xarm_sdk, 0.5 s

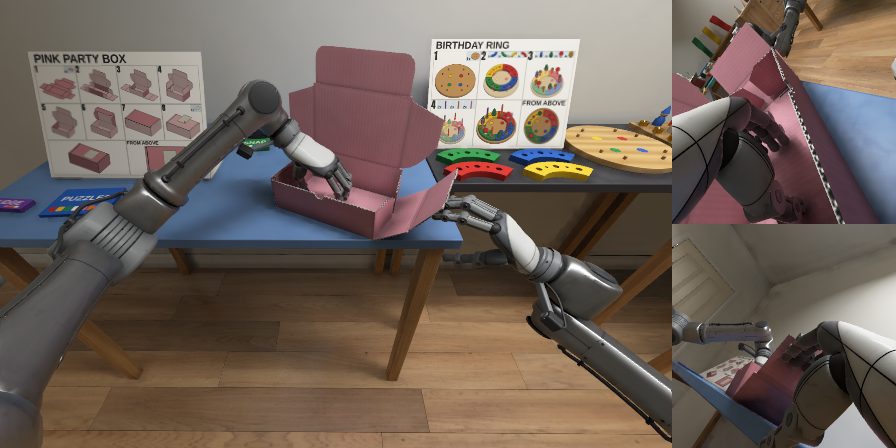R 517 -204 838, 44 82 -36, 17 32 93, 94, tips 10 -4 133, 25 106 135, 7 107 135, -11 107 131. L 673 30 819, 17 -11 -98, 37 93 -4, 65, tips 12 -9 133, 24 -91 135, 6 -92 135, -11 -93 132. Base. Head 0 41. Camera 137 -2 1207, 75 0 -66, 0 -100 0
right.set_servo_cartesian([516.6, -203.9, 837.7, 111.3, 0.0, 151.9])
right.set_gripper_position(774)
right.move_thumb(9.7, -4.1, 133.5)
right.move_index(24.9, 105.8, 135.1)
right.move_middle(6.5, 107.2, 134.7)
right.move_ring(-11.2, 106.7, 130.9)
left.set_servo_cartesian([673.4, 30.0, 818.7, -177.9, 11.3, 158.8])
left.set_gripper_position(536)
left.move_thumb(11.9, -9.5, 133.3)
left.move_index(24.3, -90.5, 135.0)
left.move_middle(6.5, -91.6, 135.3)
left.move_ring(-11.2, -93.3, 131.5)
base.move(0.0, 0.0, 0.0)
head.move(-0.1, 41.3)

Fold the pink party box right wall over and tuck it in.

right.set_servo_cartesian([520.9, -198.7, 847.6, 113.2, -0.2, 151.9])
right.set_gripper_position(777)
right.move_thumb(10.0, -4.0, 133.2)
right.move_index(24.9, 107.3, 135.8)
right.move_middle(6.5, 107.2, 135.7)
right.move_ring(-11.3, 106.5, 130.9)
left.set_servo_cartesian([673.4, 30.0, 810.9, -177.3, 11.0, 159.0])
left.set_gripper_position(527)
left.move_thumb(11.9, -10.8, 133.5)
left.move_index(24.6, -91.5, 135.2)
left.move_middle(6.4, -91.2, 135.3)
left.move_ring(-11.2, -93.1, 131.5)
